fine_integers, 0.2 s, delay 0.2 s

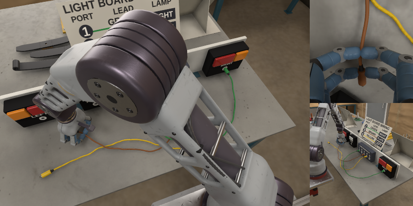R 694 390 24, 1 1 -100, -76 65 0, 0, tips 19 -7 129, 18 6 129, -18 12 129, -18 -12 129. Base. Camera 332 238 739, 48 -19 -86, -33 -94 2
69435,39026,2401,-13146,28318,114,0,1899,-745,12947,1842,650,12945,-1842,1181,12896,-1842,-1222,12889,0,0,0

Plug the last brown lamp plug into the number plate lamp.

70800,34120,3856,-4502,30786,39,0,1873,624,11951,1842,-1624,11295,-1842,-971,11525,-1842,898,11525,0,-22,1
